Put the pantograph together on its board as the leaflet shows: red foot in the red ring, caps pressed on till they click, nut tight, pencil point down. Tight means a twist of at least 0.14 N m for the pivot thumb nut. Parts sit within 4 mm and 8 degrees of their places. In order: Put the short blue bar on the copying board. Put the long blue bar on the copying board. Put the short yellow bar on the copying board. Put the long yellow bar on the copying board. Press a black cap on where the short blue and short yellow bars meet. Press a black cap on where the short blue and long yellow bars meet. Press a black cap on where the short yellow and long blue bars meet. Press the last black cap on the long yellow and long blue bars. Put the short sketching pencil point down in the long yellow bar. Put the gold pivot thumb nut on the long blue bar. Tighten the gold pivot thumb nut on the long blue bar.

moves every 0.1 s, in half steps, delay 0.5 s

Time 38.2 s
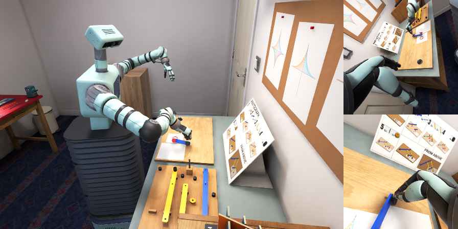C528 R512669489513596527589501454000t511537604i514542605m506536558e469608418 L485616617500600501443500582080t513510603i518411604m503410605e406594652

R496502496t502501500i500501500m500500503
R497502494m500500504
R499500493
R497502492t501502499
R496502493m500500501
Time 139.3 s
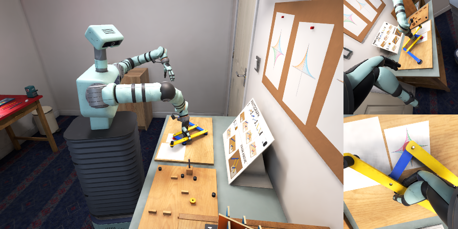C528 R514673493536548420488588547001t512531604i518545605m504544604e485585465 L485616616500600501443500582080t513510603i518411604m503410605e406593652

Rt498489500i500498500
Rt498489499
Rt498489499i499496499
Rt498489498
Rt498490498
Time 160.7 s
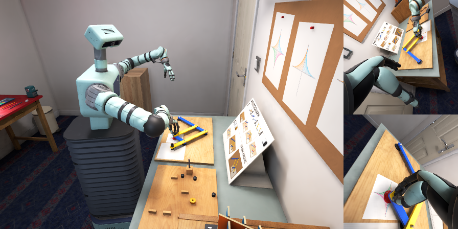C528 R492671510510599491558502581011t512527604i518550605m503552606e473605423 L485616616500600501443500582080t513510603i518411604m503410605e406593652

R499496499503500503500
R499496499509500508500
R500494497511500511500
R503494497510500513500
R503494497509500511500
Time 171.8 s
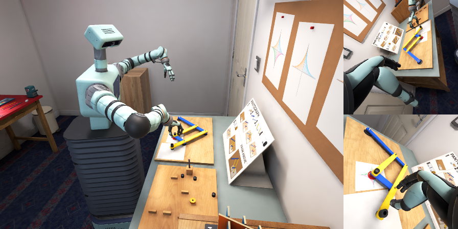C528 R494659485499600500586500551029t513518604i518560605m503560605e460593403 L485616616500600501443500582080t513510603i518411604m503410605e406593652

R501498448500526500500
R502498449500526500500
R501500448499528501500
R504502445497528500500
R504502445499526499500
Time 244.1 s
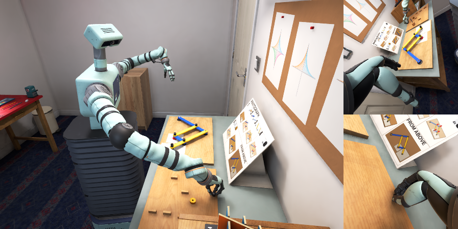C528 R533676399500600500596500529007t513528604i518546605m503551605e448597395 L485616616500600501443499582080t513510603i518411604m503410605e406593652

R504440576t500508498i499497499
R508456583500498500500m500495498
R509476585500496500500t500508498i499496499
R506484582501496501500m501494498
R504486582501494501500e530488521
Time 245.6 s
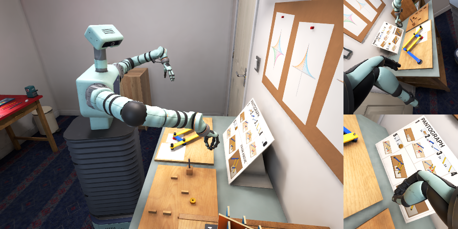C528 R538654451500600500593500536006t513529604i517545605m504551606e459580403 L485616616500600501443499582080t513510603i518411604m503410605e406593652

R505508600500496500500
R504508599500494500500
R504510596501494499500
R502512589501494499500t499509497i500498499m500494497
R501512576501494499500
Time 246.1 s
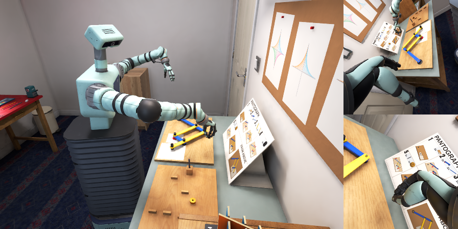C528 R540654478500600500591500541006t513529604i517544605m504551606e470583415 L485616616500600501443499582080t513510603i518411604m503410605e406593652

R501514562501494499500
R499518547
R499524535501498499500
R499532527500498497500e506520537
R500534520499498499500
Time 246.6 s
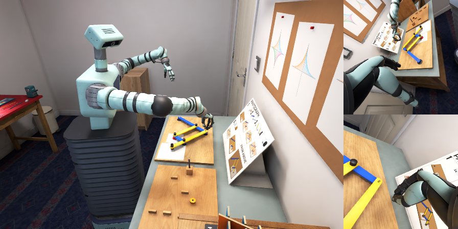C528 R541658504499600500589501546006t513529604i517544605m504551605e480588434 L485616617500600501443500582080t513510603i518411604m503410605e406593652

R500518508500498500500
hold
R497496497
hold
hold
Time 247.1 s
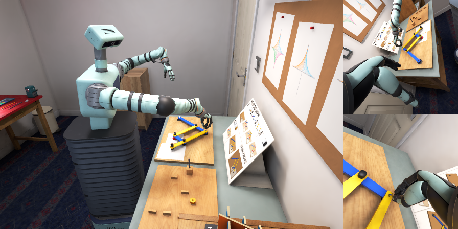C528 R542666516500600500587500549006t513529604i517544605m503551605e483594446 L485616616500600501443500582080t513510603i518411604m503410605e406593652

hold
R499498496
hold
hold
Rm501493497
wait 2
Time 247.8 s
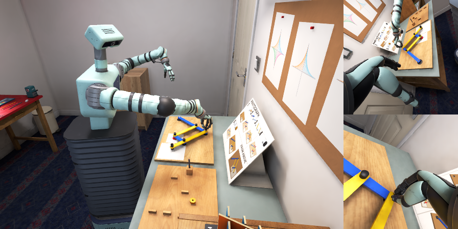C528 R542667517500600500587500550006t513529604i517544605m503551605e483595448 L485616616500600501443500582080t513510603i518411604m503410605e406593652

R497496500
R496496504
R494498506
R494498503
R496498501
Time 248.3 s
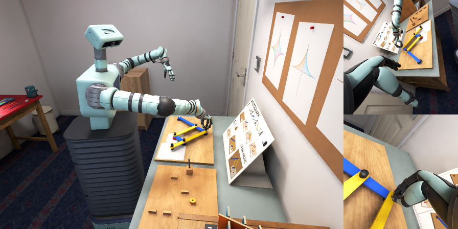C528 R542668517500600500587500550006t513529604i517544605m504551605e483595447 L485616616500600501443500582080t513510603i518411604m503410605e406593652

Ri500499500
hold
hold
R497498497
R497500497
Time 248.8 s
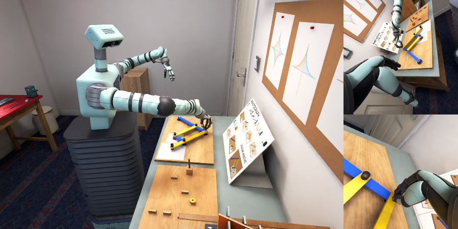C528 R542668518500600500587500550006t513529604i517544605m504551605e483596448 L485616616500600501443500582080t513510603i518411604m503410605e406593652

R497502497
R496504499
R496504499
R497502497
R497502497
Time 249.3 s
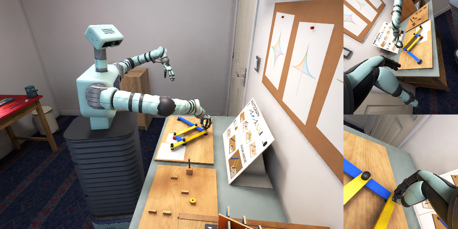C528 R541668518500600500587500550006t513529604i517545605m504551605e483596448 L485616616500600501443500582080t513510603i518411604m503410605e406593652

R496502499
hold
hold
hold
Rt500504499i500499500m500496499
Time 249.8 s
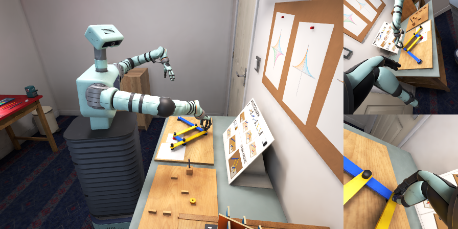C528 R541670518500600500587500550006t513529604i517545605m504551605e483597448 L485616616500600501443500582080t513510603i518411604m503410605e406593652

Rt501500500i500501500m500499500
Rt500499500m500501500
Rt500498500i500502500m500502500
Rt500498500i500503500
Rt500497500i500503500m500503500
Rt500494500i500511500m500506499
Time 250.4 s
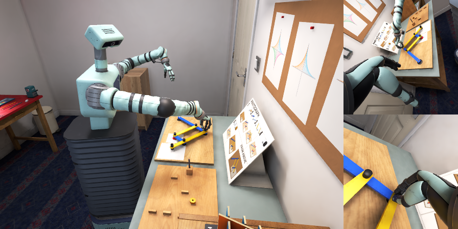C528 R541670518500600500587500550006t513529604i517545605m504551606e483597448 L485616616500600501443500582080t513510603i518411604m503410605e406593652

Rm500504499
hold
hold
hold
hold
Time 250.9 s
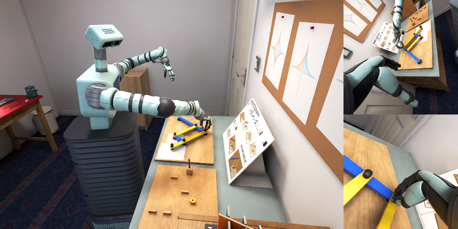C528 R541670518500600500587500550014t513525604i517548605m504555606e483597448 L485616616500600501443500582080t513510603i518411604m503410605e406593652

hold
R500490494
R501484493
R501480493
R500482494
R500488497
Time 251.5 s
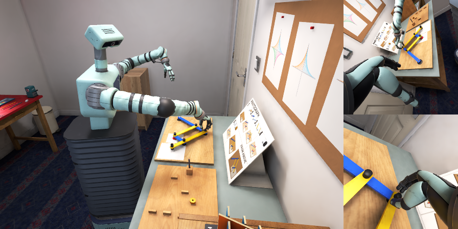C528 R541670518500600500587500550024t512521604i518558605m504558605e483597448 L485616616500600501443500582080t513510603i518411604m503410605e406593652

hold
hold
hold
Rt500505500i500496500m499496500
hold
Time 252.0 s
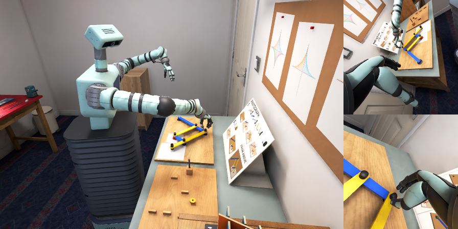C528 R542667517500600500587500549024t512521604i518558605m504558605e483595447 L485616616500600501443500582080t513510603i518411604m503410605e406593652

Rt500505500i500496500m500495500
Rt500504500i500496500m500495500
Rt500504500i500496500m500495500
Rt500504500i500495500m500495500
Rt500504500i500495500m500495500
Rt500504500i500495500m500495500
Rt500504500i500495500m500495500
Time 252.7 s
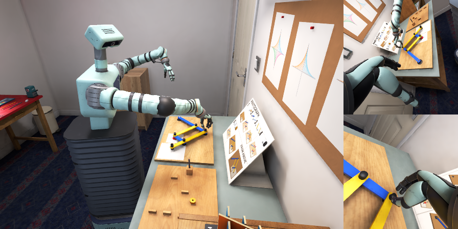C528 R542667517500600500587500549016t513525604i517554605m503554605e483595447 L485616616500600501443500582080t513510603i518411604m503410605e406593652

Rt500505500i500495500m500495500
Rt500505500i500496500m500497500
Rt500504499i500496499
Rt501510496i499492497m500496498
Rt501513495i499490496
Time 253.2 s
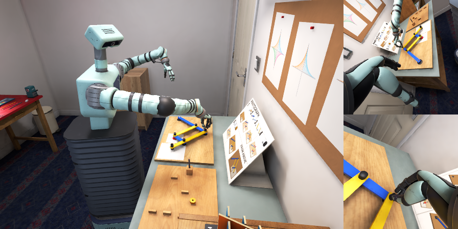C528 R542667517500600500587500549003t513531605i517547605m503546605e483595447 L485616616500600501443500582080t513510603i518411604m503410605e406593652

Rt502517493i499488495m501495497
R497498497
R496502499
R496504499t501506498i498495498m500498499
R497506497t501506498
R497506497m500498499
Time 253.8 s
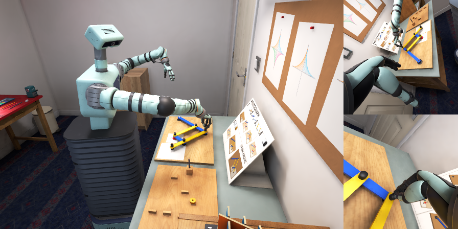C528 R542667517500600500587500549000t512537604i518542605m503541605e483595447 L485616616500600501443500582080t513510603i518411604m503410605e406593652

R499508499t502513494i498489495m500496498
R499510499t502514494
R499514499t502515494i498489495
hold
hold
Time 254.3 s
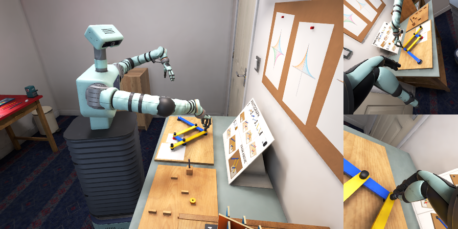C528 R542667517500600500587500550000t512538604i519543606m504540604e483596447 L485616616500600501443500582080t513510603i518411604m503410605e406593652

R500514497t502513495i496492497
Rt502512495
Rt501502499i498498499m501500500
R499510496t502506498i500494498m500498500
R499504496t503508497i500493497m500498499
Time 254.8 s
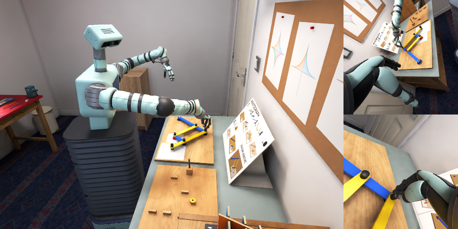C528 R542668517500600500587500550000t512539604i520540605m503540604e483596448 L484616616500600501443500582080t513510603i518411604m503410605e406593652

R499498496t503510497i499493497
R499492496t503509497
R499490499t503511495i499491496m501497498
Rt503509497i499492497m501497499
Rt503510496i499491496m501496498
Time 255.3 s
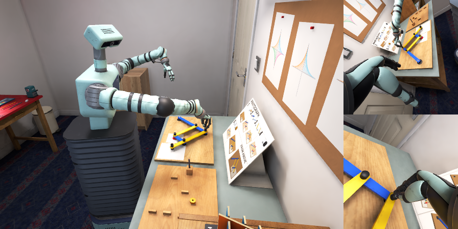C528 R542668517500600500587500550000t511538604i518541605m503540605e483596448 L485616617500600501443500582080t513510603i518411604m503410605e406593652

R497496497t503511495i499490496
Rt503509497i499492497m500496498
Rt503510496i498492497
Rt501502500i498497499m500499500
Rt502504498i499496498m500498499
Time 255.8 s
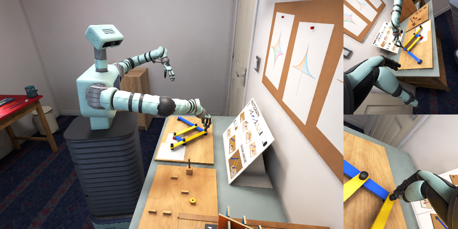C528 R542667517500600500587500549000t511539604i518542605m504542605e483595448 L485616616500600501443500582080t513510603i518411604m503410605e406593652

Rt502503499i500496499m500498499
Rt502502499i500497499m500500499
Rt502494500i500505500m500507500
Rt501485501i500513500m500512500
Rt501482501i500516501m500514501
Ri500513499m500512500
